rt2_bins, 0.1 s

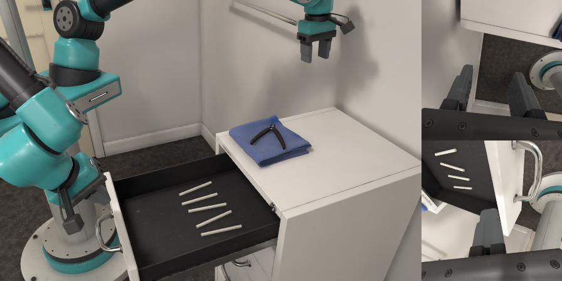R 605 -271 153, 12 56 -82, -48 -69 -54, 0. L 817 384 293, 9 2 -100, -57 -82 -7, 50. Camera 1074 -598 624, -45 71 -54, 85 53 0

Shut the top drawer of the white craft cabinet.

0 126 123 117 129 127 128 255 128 128 128 128 128 128 120
